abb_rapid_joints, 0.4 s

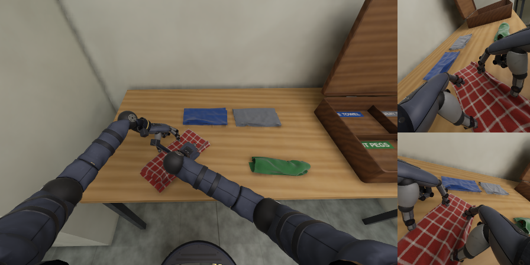R joints 29 -2 -62 85 -17 -90 100, 516 69 51, 20 21 -96, 82 -58 4, 88, tips 15 -5 124, 24 98 125, 6 98 126, -10 40 66, -21 39 59. L joints 39 26 -37 66 78 -65 -36, 583 143 52, -20 -22 -95, -62 78 -4, 88, tips 15 5 124, 23 -99 126, 6 -99 125, -10 -40 66, -21 -39 60. Torso joints 774. Base. Head 0 50. Camera 127 0 681, 64 0 -77, 0 -100 0
T_ROB_R: MoveAbsJ [28.9,-2.0,-61.7,85.0,-16.8,-90.0,100.1], vmax, fine, tool0;
T_ROB_R: g_MoveTo 87.8;
T_ROB_R: Set_thumb [14.6,-4.7,124.2];
T_ROB_R: Set_index [23.9,98.2,125.5];
T_ROB_R: Set_middle [6.5,97.9,125.6];
T_ROB_R: Set_ring [-10.1,40.4,65.6];
T_ROB_R: Set_little [-21.2,39.0,59.5];
T_ROB_L: MoveAbsJ [38.9,26.5,-37.4,66.1,77.7,-65.2,-36.1], vmax, fine, tool0;
T_ROB_L: g_MoveTo 88.2;
T_ROB_L: Set_thumb [15.1,4.6,124.5];
T_ROB_L: Set_index [23.4,-98.6,125.8];
T_ROB_L: Set_middle [6.3,-98.6,125.3];
T_ROB_L: Set_ring [-10.1,-40.0,66.4];
T_ROB_L: Set_little [-21.2,-38.7,59.9];
Set_torso [774.2];
Set_base [0.0,0.0,0.0];
Set_head [0.0,50.0];

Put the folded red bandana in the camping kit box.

T_ROB_R: MoveAbsJ [30.2,-1.0,-65.2,81.7,-14.9,-87.4,104.3], vmax, fine, tool0;
T_ROB_R: g_MoveTo 87.7;
T_ROB_R: Set_thumb [14.7,-4.6,124.3];
T_ROB_R: Set_middle [6.4,98.1,125.6];
T_ROB_R: Set_ring [-10.2,40.5,65.8];
T_ROB_R: Set_little [-21.5,39.1,59.9];
T_ROB_L: MoveAbsJ [38.3,25.0,-37.5,62.2,78.0,-63.5,-39.5], vmax, fine, tool0;
T_ROB_L: g_MoveTo 87.9;
T_ROB_L: Set_thumb [15.2,4.6,124.5];
T_ROB_L: Set_middle [6.3,-98.8,125.3];
T_ROB_L: Set_ring [-10.2,-40.1,66.3];
T_ROB_L: Set_little [-20.9,-38.6,60.0];
Set_base [0.2,0.0,0.0];
Set_head [0.0,50.1];
